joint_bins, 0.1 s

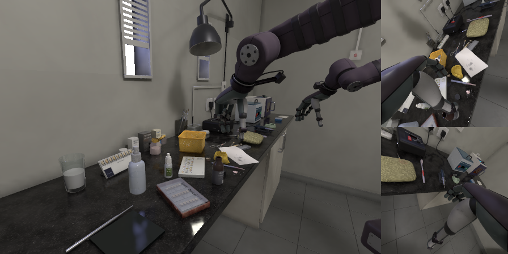R joints -37 26 2 106 -59 44 75, 591 55 883, 0 0 -100, 100 0 0, 114, tips 15 -24 137, 21 109 141, 4 109 141, -13 110 136, -28 111 118. L joints 15 -16 -15 112 -4 41 -30, 383 525 903, 0 0 -100, -99 -11 0, 79, tips 15 5 140, 24 -89 141, 6 -89 140, -9 -32 71, -22 -32 63. Torso joints 305. Camera -154 770 1055, 95 -19 -23, -19 -98 2

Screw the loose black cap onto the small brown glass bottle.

128 128 128 128 128 128 128 255 128 128 128 128 128 128 128 128 128 128 128 128 128 128 128 128 133 123 131 132 119 124 136 128 124 128 128 131 128 128 131 128 128 128 128 128 128 128 128
